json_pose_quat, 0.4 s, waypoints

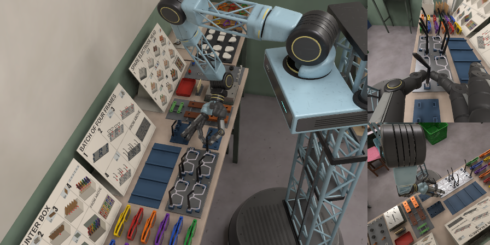R 390 -138 100, 36 75 -56, 90 -43 0, 3, tips 0 -15 175, 30 105 172, 0 11 178, -30 95 176. Camera 528 1028 1390, -2 -71 -71, -99 10 -7
{"arm": {"position": [0.390, -0.138, 0.100], "rotation": [0.249, -0.747, -0.472, -0.397], "gripper": 0.003, "thumb": [0.000, -0.015, 0.175], "index": [0.030, 0.105, 0.172], "middle": [0.000, 0.011, 0.178], "ring": [-0.030, 0.095, 0.176]}}

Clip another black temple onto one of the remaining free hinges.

{"arm": {"position": [0.390, -0.139, 0.096], "gripper": 0.000, "thumb": [0.000, -0.006, 0.171], "index": [0.030, 0.107, 0.171], "middle": [0.000, -0.006, 0.171]}}
